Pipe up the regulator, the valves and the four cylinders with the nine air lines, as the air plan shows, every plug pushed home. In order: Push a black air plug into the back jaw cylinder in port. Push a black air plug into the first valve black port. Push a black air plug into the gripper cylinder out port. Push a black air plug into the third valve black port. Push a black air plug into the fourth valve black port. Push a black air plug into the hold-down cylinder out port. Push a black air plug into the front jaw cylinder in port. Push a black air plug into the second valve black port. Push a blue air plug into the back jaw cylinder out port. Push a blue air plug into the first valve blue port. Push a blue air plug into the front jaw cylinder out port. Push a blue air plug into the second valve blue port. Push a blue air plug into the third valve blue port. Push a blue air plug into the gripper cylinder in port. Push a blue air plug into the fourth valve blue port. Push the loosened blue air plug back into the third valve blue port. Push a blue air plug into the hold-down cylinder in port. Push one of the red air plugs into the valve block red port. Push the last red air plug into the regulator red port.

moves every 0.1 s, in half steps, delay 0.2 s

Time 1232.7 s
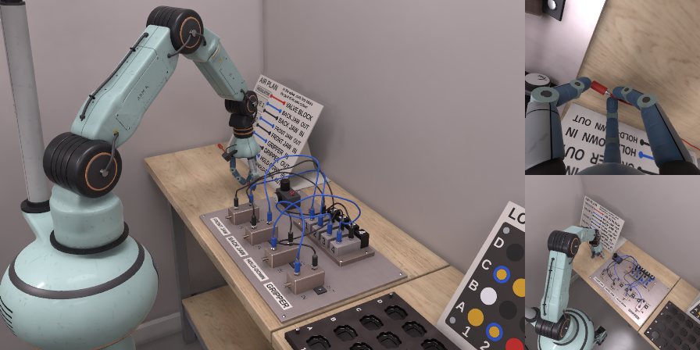C526 R486677609502600499457502590026t500457646i509504647m491505647e450553559

R500520500
R500518500
R498512500
hold
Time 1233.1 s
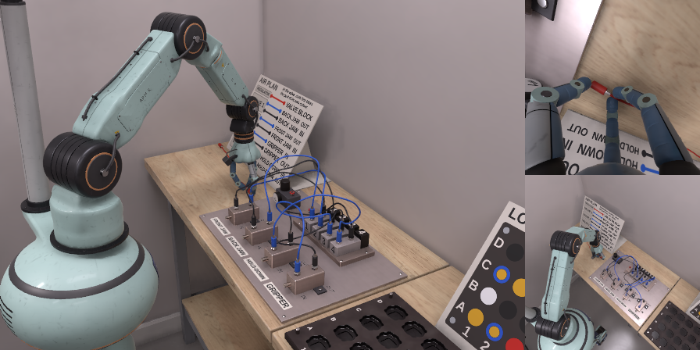C526 R486681609501600497457503590026t500457646i509504647m491505647e451556561

hold
R500500500
hold
hold
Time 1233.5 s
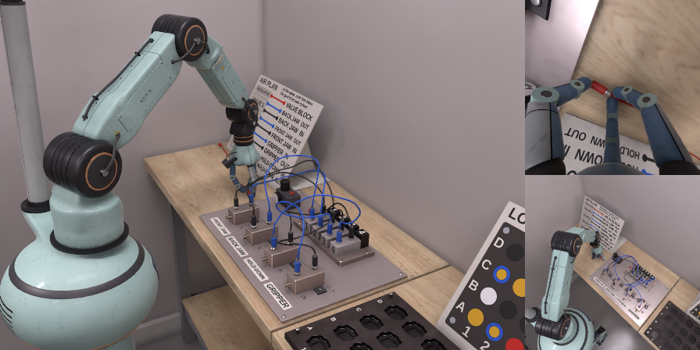C526 R486682609502600497457503590026t500457646i509504647m491505647e451557561

hold
hold
Ri505504499m496503499
hold
Rm496503500
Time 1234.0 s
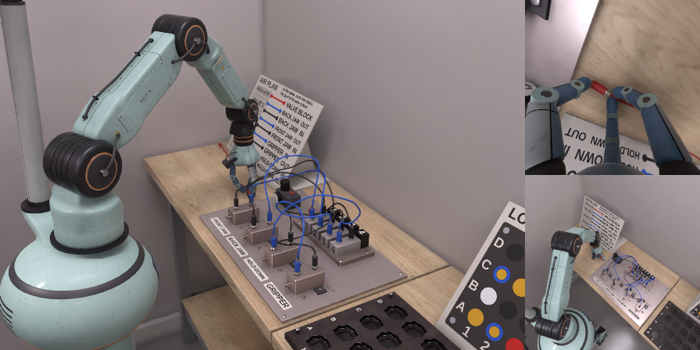C526 R486682609502600497457503590026t500457646i509504647m491505647e451557561

hold
hold
hold
hold
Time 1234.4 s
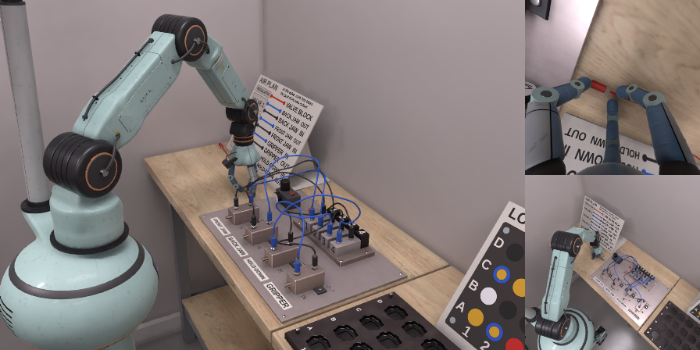C526 R486682609502600497457503590033t500457646i514508646m487508647e451557561

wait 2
R500498500502500502500
R502494500
R502490500504500504500
R502490500506500503500
R500492498506500503500
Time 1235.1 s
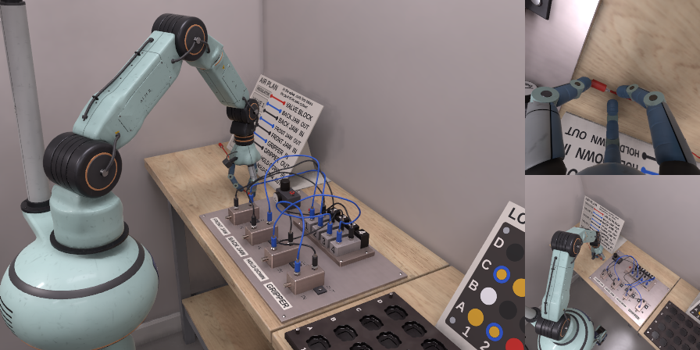C526 R486680609500600500457500590033t500457646i514508646m487508647e451556560

R500494498504500502500
R500498500502500502500
hold
hold
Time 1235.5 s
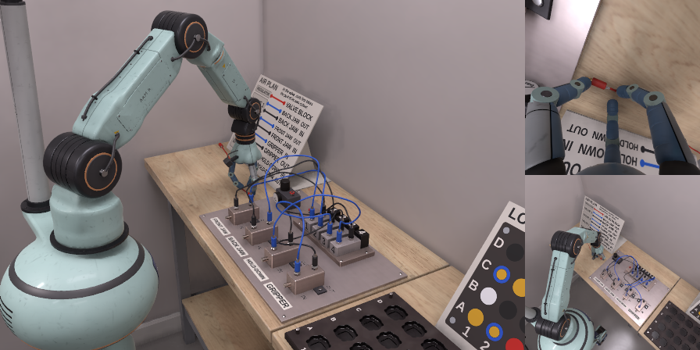C526 R486679609498600503457497590033t500457646i514508646m487508647e451554559

hold
hold
R500500498502496500500
R501500494502494500500
R501502492504494500500
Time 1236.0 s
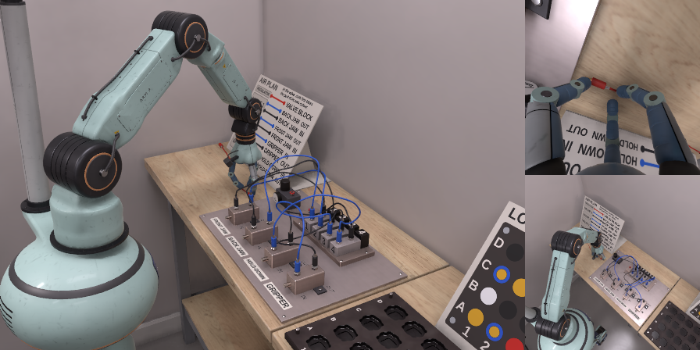C526 R486680609498600503456496590033t500457646i514508646m487508647e451554559

R501504492504494502500
hold
hold
R500504500
